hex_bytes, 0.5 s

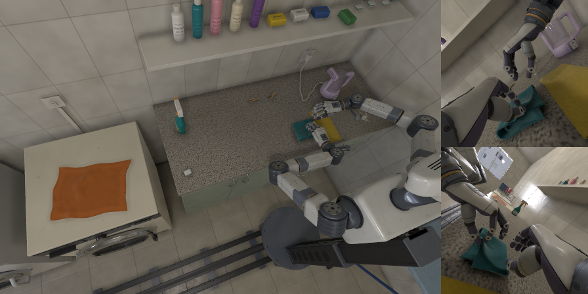R 678 1106 737, -46 88 -7, -87 -47 -14, 26, tips 15 25 124, 21 66 125, 4 66 125, -13 68 121, -28 70 109. L 653 1142 657, -16 83 54, 24 56 -79, 22, tips 25 -35 126, 21 -51 123, 4 -93 126, -12 -94 122, -28 -95 107. Base. Camera 1196, 9 90 42, 100 -10 0

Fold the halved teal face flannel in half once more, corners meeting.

98D5E37FE70869AA3DBA58017C781580082B81280081A80A80080080080080080070569F6E9800800800ED2800800800800800800800800800800800800800800800800800800
